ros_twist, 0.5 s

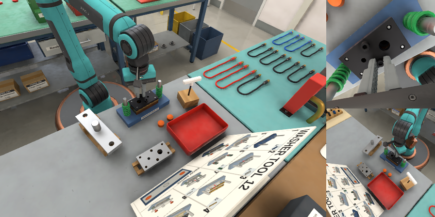R 451 136 73, 0 1 -100, -27 -96 -1, 12. Camera 892 -63 575, -51 37 -77, 52 85 6

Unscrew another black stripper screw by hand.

twist: {linear: {x: 0.000, y: -0.001, z: 0.000}, angular: {x: 0.00, y: 0.01, z: 0.01}}
gripper: {position: 0.027}
